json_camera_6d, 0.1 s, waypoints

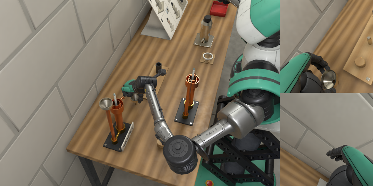R 43 -452 1218, 5 65 76, -94 -23 26, 96, tips 15 -12 123, 21 106 124, 4 106 125, -13 107 122, -28 104 102. L -21 19 1235, 5 65 76, 64 56 -52, 43, tips 15 -18 124, 24 -76 125, 6 -75 125, -10 -40 63, -21 -39 57. Camera 1009, -5 -65 -76
{"right": {"position": [0.043, -0.452, 1.218], "rotation": [-0.345, 0.726, -0.595, -0.937, -0.235, 0.257], "gripper": 0.096, "thumb": [0.015, -0.012, 0.123], "index": [0.021, 0.106, 0.124], "middle": [0.004, 0.106, 0.125], "ring": [-0.013, 0.107, 0.122], "little": [-0.028, 0.104, 0.102]}, "left": {"position": [-0.021, 0.019, 1.235], "rotation": [0.765, -0.513, 0.389, 0.642, 0.564, -0.519], "gripper": 0.043, "thumb": [0.015, -0.018, 0.124], "index": [0.024, -0.076, 0.125], "middle": [0.006, -0.075, 0.125], "ring": [-0.010, -0.040, 0.063], "little": [-0.021, -0.039, 0.057]}}

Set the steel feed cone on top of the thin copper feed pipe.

{"right": {"position": [0.043, -0.453, 1.218], "rotation": [-0.345, 0.726, -0.595, -0.938, -0.235, 0.257], "gripper": 0.096, "thumb": [0.015, -0.012, 0.123], "index": [0.021, 0.106, 0.124], "middle": [0.004, 0.106, 0.125], "ring": [-0.013, 0.107, 0.122], "little": [-0.028, 0.104, 0.102]}, "left": {"position": [-0.018, 0.005, 1.214], "rotation": [0.775, -0.502, 0.384, 0.630, 0.572, -0.525], "gripper": 0.028, "thumb": [0.016, -0.026, 0.123], "index": [0.023, -0.070, 0.125], "middle": [0.006, -0.071, 0.124], "ring": [-0.010, -0.040, 0.059], "little": [-0.021, -0.039, 0.054]}}
